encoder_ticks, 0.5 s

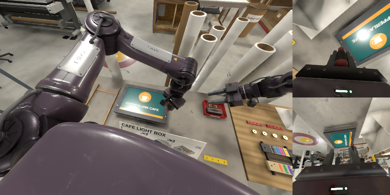R joints 86 58 -90 88 -64 38 32, 517 -187 1175, -6 71 -71, -100 -8 1, 47. L joints 101 12 -110 100 -71 7 146, 424 0 1104, 0 0 -100, 52 85 0, 29. Torso joints 928. Base. Head 23 57. Camera 122 24 1625, 49 21 -84, 39 -92 0
3023,2714,1022,3049,1320,2481,2415,47,3197,2185,798,3188,1243,2129,3711,29,928,0,0,2048,2308,2699

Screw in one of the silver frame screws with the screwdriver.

3023,2713,1022,3049,1320,2480,2415,47,3198,2190,798,3192,1242,2128,3710,0,928,0,0,2048,2308,2699
